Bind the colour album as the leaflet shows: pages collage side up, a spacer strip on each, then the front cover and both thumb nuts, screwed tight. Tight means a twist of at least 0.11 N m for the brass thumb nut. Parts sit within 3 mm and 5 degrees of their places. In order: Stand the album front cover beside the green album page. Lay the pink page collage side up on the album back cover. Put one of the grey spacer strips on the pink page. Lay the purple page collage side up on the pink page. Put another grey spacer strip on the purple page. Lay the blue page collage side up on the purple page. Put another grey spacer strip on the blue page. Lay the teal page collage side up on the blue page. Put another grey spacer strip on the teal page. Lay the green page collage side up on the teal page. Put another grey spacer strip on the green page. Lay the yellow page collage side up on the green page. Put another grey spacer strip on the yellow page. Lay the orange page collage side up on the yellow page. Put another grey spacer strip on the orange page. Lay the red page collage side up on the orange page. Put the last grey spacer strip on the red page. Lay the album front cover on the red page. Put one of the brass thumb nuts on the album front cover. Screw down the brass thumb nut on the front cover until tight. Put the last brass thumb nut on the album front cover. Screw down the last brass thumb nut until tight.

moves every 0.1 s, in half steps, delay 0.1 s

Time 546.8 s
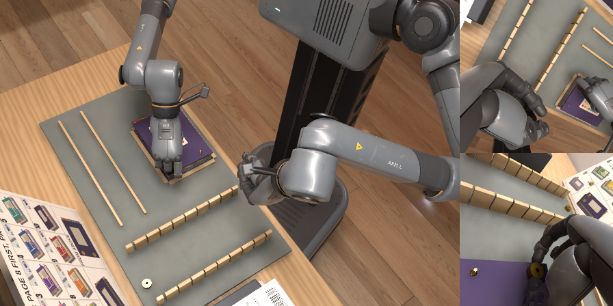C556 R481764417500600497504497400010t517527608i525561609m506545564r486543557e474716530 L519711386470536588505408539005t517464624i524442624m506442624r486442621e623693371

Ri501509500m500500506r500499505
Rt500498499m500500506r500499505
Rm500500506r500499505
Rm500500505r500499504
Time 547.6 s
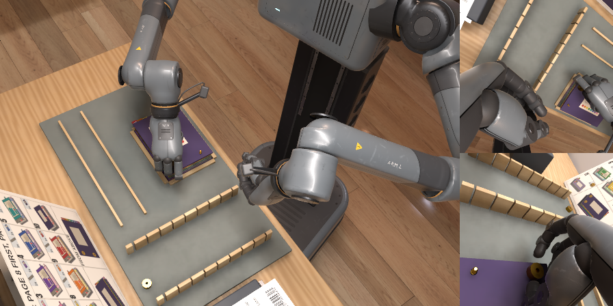C556 R481764417500600497506497400019t518522608i526570609m506544574r487541566e475718529 L519711386470536588505408539005t517464624i524442624m506442624r486442621e623693371

R501502498500468500500
R501500498500466500500
R500500500500466500500
R500500500500464500500
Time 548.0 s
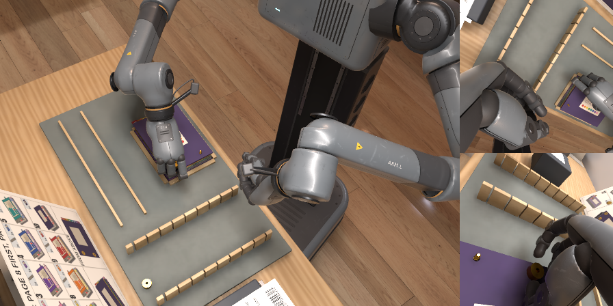C556 R481764416501600498531497405018t518522608i526570609m506544575r487541566e472717526 L519711386470536588505408539005t517464624i524442624m506442624r486442621e623693371

R503498499500464500500
R503498499500464500500e475486479
R501500498500466500500e476486477
R500500500500466500500
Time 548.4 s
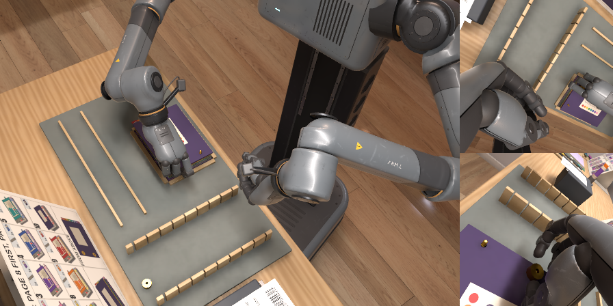C556 R482764416501600498556497417018t518522608i526570609m506544575r487541566e468715521 L519711386470536588505408539005t517464624i524442624m506442624r486442621e623693371

R502500501501466498500
R501500498501466498500
R501500498500464500500
R503498499500464500500
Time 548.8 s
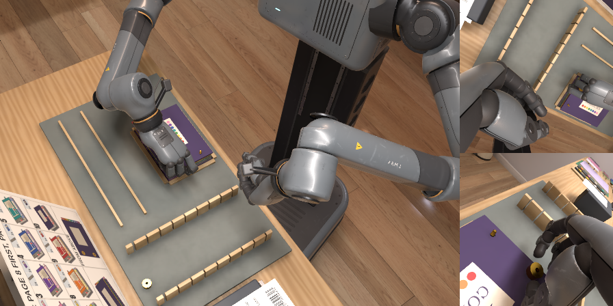C556 R482764416502600498575497434018t518522608i526570609m506544575r487541566e465714515 L519711386470536588505408539005t517464624i524442624m506442624r486442621e623693371

R502498501500466500500
R502500501500466500500
R502500501500466500500
R503500499500464500500
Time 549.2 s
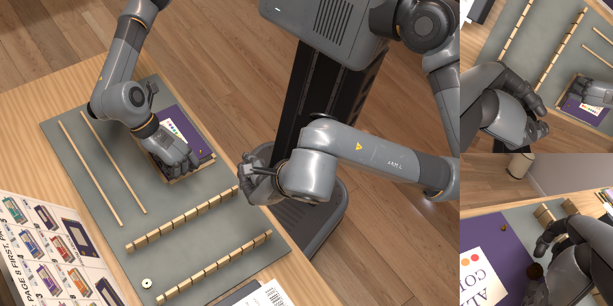C556 R482764416503600498590497456018t518522608i526570609m506544575r487541566e463713509 L519711386470536588505408539005t517464624i524442624m506442624r486442621e623693371

R500500500502464501500
R500500500502466501500
R502500501500466500500
R502500501500466500500
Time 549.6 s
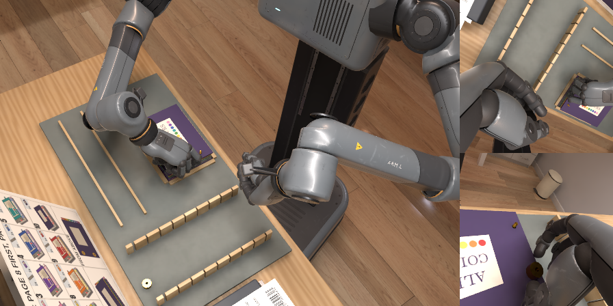C556 R482764416503600499598497482018t518522608i526570609m506544575r487541566e461711502 L519711386470536588505408539005t517464624i524442624m506442624r486442621e623693371

R502498501500466500500
R502500501500466500500
R500500500502474501500
R500500500502482501500
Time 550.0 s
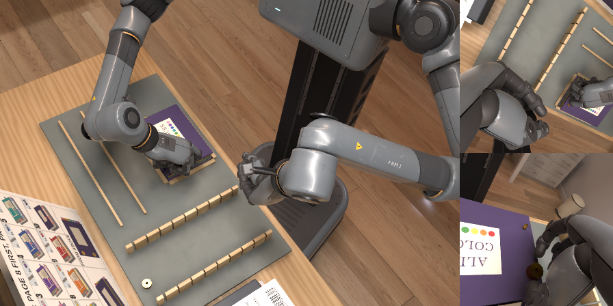C556 R482764417503600500600497504018t518522608i526570609m506544575r487541566e460710497 L519711386470536588505408539005t517464624i524442624m506442624r486442621e623693371

hold
hold
Rt500501500i500499500
Rt500505500i500495500
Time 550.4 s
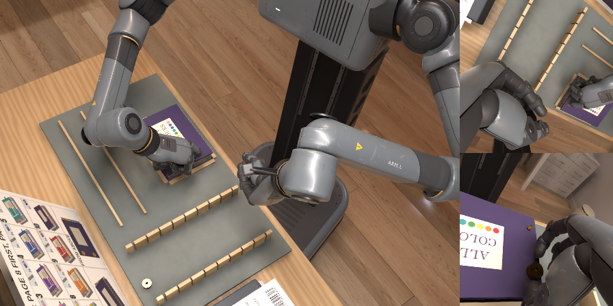C556 R482764417503600501599497512018t518522608i526570609m506544575r487541566e460709494 L519711386470536588505408539005t517464624i524442624m506442624r486442621e623693371

hold
R502502501i500495500
Rt500502500i500495500
R500500500i500495500
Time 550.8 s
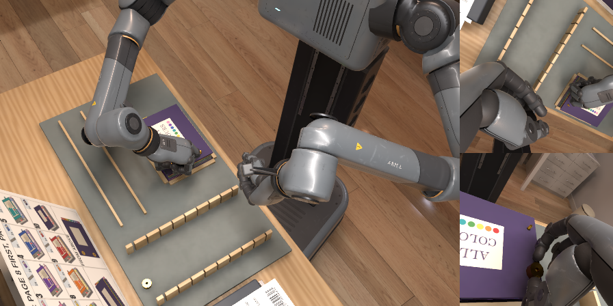C556 R483765417502600501599497512010t518527608i525564609m506544575r487541566e460709494 L519711386470536588505408539005t517464624i524442624m506442624r486442621e623693371

Rt500497500i500495500
Ri500495500
Ri500495500
Rt500503499i500498498
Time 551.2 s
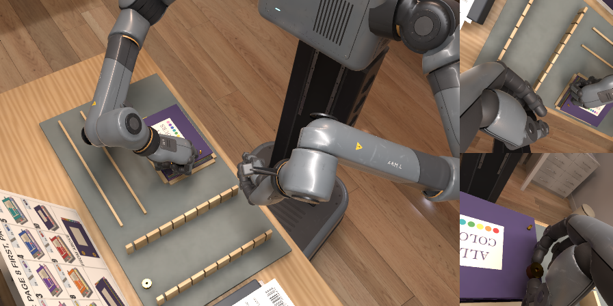C556 R483764417503600501599497512010t518525608i525559610m506544575r487541566e460709494 L519711386470536588505408539005t517464624i524442624m506442624r486442621e623693371

Rt501508498i500495496m500500498r500500498
Rt501512496i500492494m500500497r500500497
Rt501511496i499490494m500500497r500500497
R500500500t501511496i499488494m500500497r500500497
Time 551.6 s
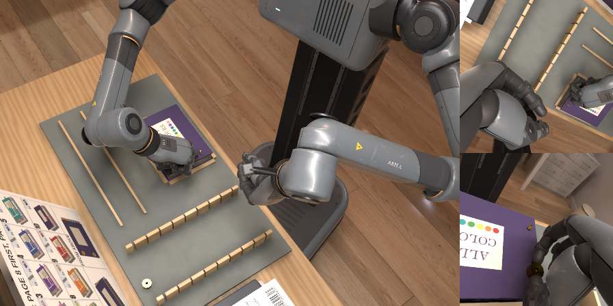C556 R483764417503600501599497512006t518529607i525558608m506544572r487541564e460709494 L519711386470536588505408539005t517464624i524442624m506442624r486442621e623693371

Rt501511496m500500497r500500497
Rm500500497r500500497
Rm500500497r500500497
hold
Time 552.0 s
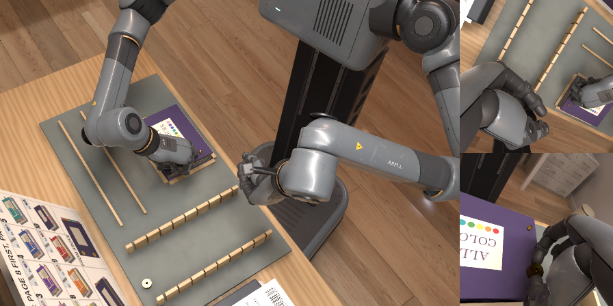C556 R483764417503600501599497512005t517529607i525558609m506544568r487541560e460709494 L519711386470536588505408539005t517464624i524442624m506442624r486442621e623693371

Rm500500497r500501497
hold
Rm500500497
Rm500501498r500501499
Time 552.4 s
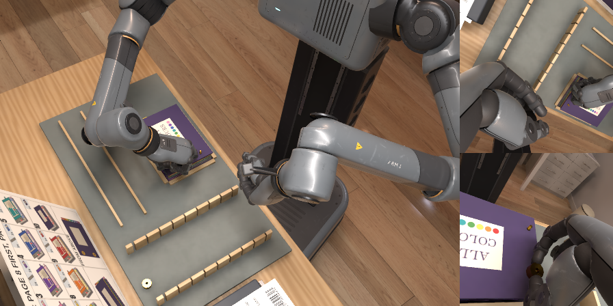C556 R483764417503600501599497512005t517529607i525558609m506544564r487542557e460709494 L519711386470536588505408539005t517464624i524442624m506442624r486442621e623693371

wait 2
R500502500500504500500
R500502500500510500500
R501502498500520500500
R499502497500528500500
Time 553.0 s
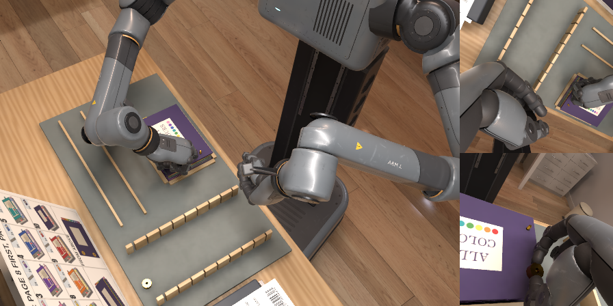C556 R483764417503600500600497509006t517529607i525558609m506545563r486542556e460709495 L519711386470536588505408539005t517464624i524442624m506442624r486442621e623693371

R499502497500528500500e509512526
R499502497500522500500
R501502498500512500500
hold
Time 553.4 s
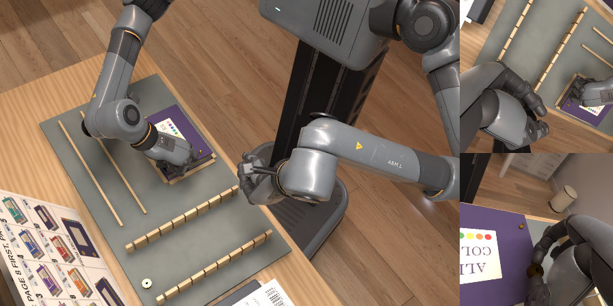C556 R482764417503600500599497489006t517529607i525558609m506545563r486542556e461711500 L519711386470536588505408539005t517464624i524442624m506442624r486442621e623693371

hold
hold
R501502498499508502500
R499502497500516500500
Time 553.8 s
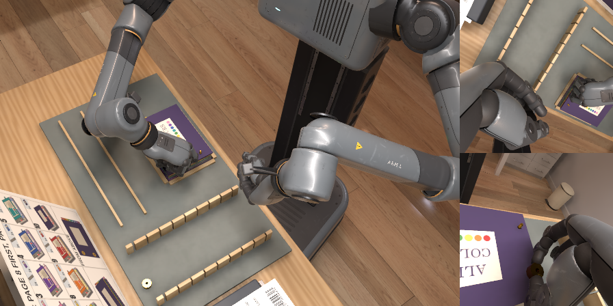C556 R482764417503600500599497486006t517529607i525558609m506545563r486542556e461711501 L519711386470536588505408539005t517464624i524442624m506442624r486442621e623693371

R498502499500524500500
R498502499500532500500
R498502499500534500500
R498502499500536500500
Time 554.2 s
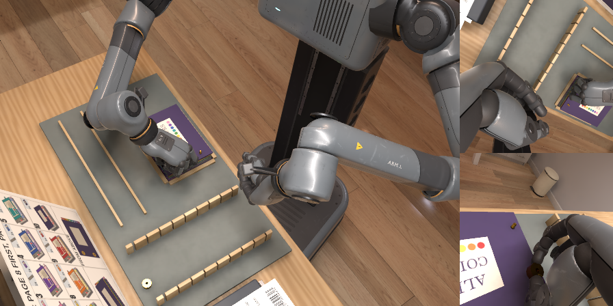C556 R482764416503600499594497466006t516529607i525558609m506545563r486542556e462712507 L519711386470536588505408539005t517464624i524442624m506442624r486442621e623693371

R498502499499536502500
R500502500499534502500
R498502499500534500500t503511496i499488493
R498502499500534500500
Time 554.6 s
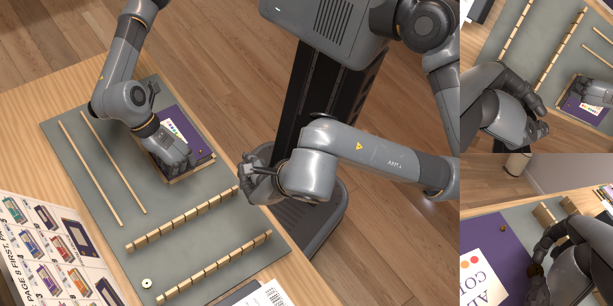C556 R482764416502600498584497446006t516529607i525558609m506545563r486542556e463713512 L519711386470536588505408539005t517464624i524442624m506442624r486442621e623693371

R500502500500528500500
R500502500500520500500
R500500500500510500500
hold
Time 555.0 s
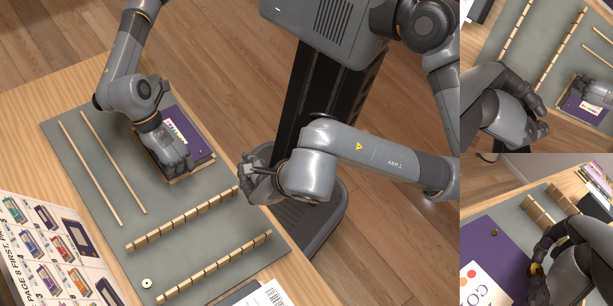C556 R482764416502600498572497431006t517529607i525558609m506545563r486542556e465713517 L519711386470536588505408539005t517464624i524442624m506442624r486442621e623693371

hold
R500502500500506500500
R500502500500516500500
R499500502500524500500
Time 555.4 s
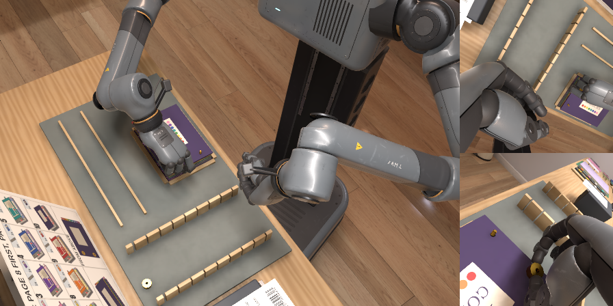C556 R482764416502600498568497427006t517529607i525558609m506545563r486542556e465713519 L519711386470536588505408539005t517464624i524442624m506442624r486442621e623693371

R499502502500530500500e514506524
R499502502500534500500
R499500502500534500500
R499502502500534500500
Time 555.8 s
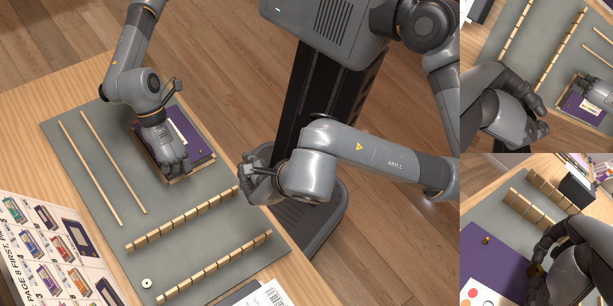C556 R482764416502600497549497413006t517529608i525558609m506545563r486542556e468714524 L519711386470536588505408539005t517464624i524442624m506442624r486442621e623693371

R499502502500534500500
R499500502502534501500
R499502502502534501500
R499502502500534500500t504511495
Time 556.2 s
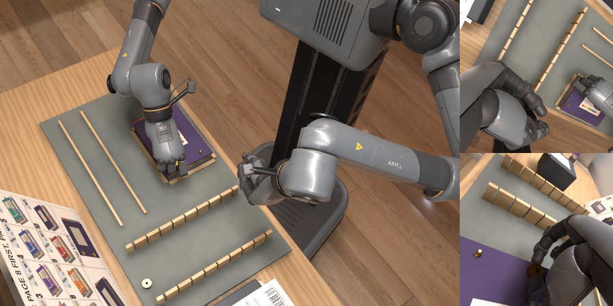C556 R481764416501600497525497403006t517529608i525558609m506545563r486542556e471715527 L519711386470536588505408539005t517464624i524442624m506442624r486442621e623693371

R499502502500534500500e533522514
R499502502500528500500e541526509
R499502502500520500500e535522506
R499502502e520512502
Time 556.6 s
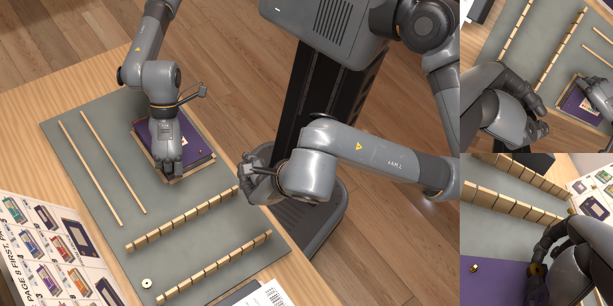C556 R481764417501600497505497400006t518529607i525558609m506545563r486542556e478720530 L519711386470536588505408539005t517464624i524442624m506442624r486442621e623693371

hold
R499502502502500501500
hold
hold
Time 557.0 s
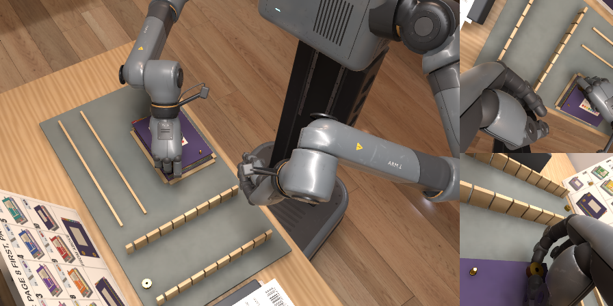C556 R481764417500600497503497400006t518529607i525558609m506545563r486542556e479720530 L519711386470536588505408539005t517464624i524442624m506442624r486442621e623693371

hold
Rt501508497i499491495
Rt501503499i500497499
Rt500499500i500501500e512508500
R500500500t500498500i500501500
R500500500t500498500i500501500
Rt500497500i500502500
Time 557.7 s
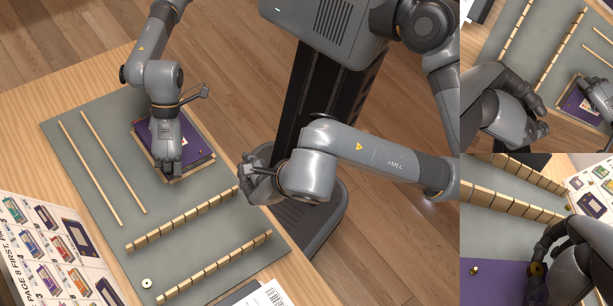C556 R481764417500600497504497400008t518528607i525560609m506545563r486542556e480721529 L519711386470536588505408539005t517464624i524442624m506442624r486442621e623693371

Rt500495500i501507500m500500502r500499502
Rt500494500i501511499m500499505r500499505
Rt500497500i501508499m500500506r500499505
Ri500503500m500500506r500499506
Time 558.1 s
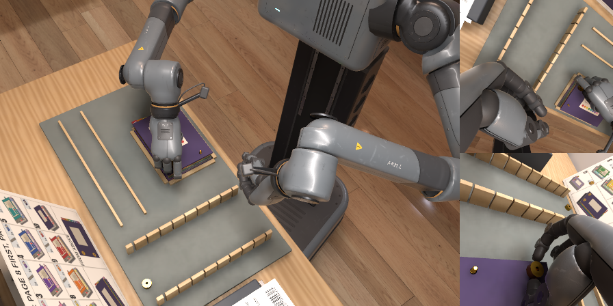C556 R481765417500600497504497400018t518522607i526569609m506544567r487541560e480721529 L519711386470536588505408539005t517464624i524442624m506442624r486442621e623693371

Rm500500505r500499505
R501498498500498500500m500499505r500499504e510506499
R501498498500496500500t499500500r500500502e513508498
R502500501500488500500r500500501
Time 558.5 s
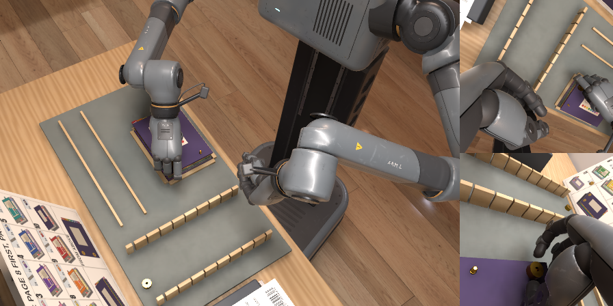C556 R481764417500600497504497400019t518522607i526570609m506544573r487540565e481722529 L519711386470536588505408539005t517464624i524442624m506442624r486442621e623693371

R502500501500478500500
R501500498500470500500
R501500498500466500500
R501500498500464500500
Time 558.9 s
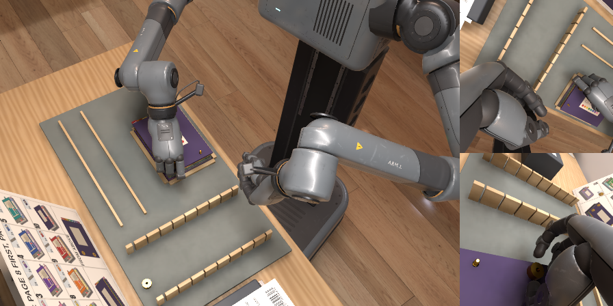C556 R481764417500600497522497403018t517522607i526570609m506544575r487540566e477720527 L519711386470536588505408539005t517464624i524442624m506442624r486442621e623693371

R501500498500464500500
R503500499501466498500
R501498498500466500500e472486480
R501500498500466500500e471486479
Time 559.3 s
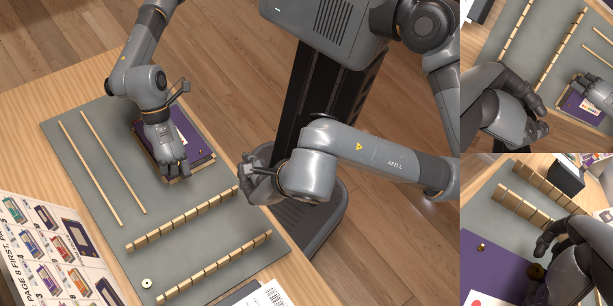C556 R482764416501600498547497412018t517522607i526570609m506544575r487540566e472718523 L519711386470536588505408539005t517464624i524442624m506442624r486442621e623693371

R501500498500466500500
R503500499501464498500
R503500499501464498500
R503500499500466500500
